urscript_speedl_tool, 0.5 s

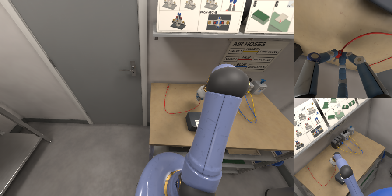R 379 597 560, 3 93 37, -98 -4 18, 6, tips 0 -23 146, 4 1 147, -6 1 147. Base. Camera 695, 0 73 68, 100 0 0

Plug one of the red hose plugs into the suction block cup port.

speedl(in_tool([0.035, -0.051, -0.020, -0.03, 0.00, -0.09]), a=5)
rq_move(235)
set_thumb([0.000, -0.009, 0.003])
set_index([0.010, 0.006, 0.010])
set_middle([-0.009, 0.006, 0.010])
set_base([0.000, 0.000, 0.000])
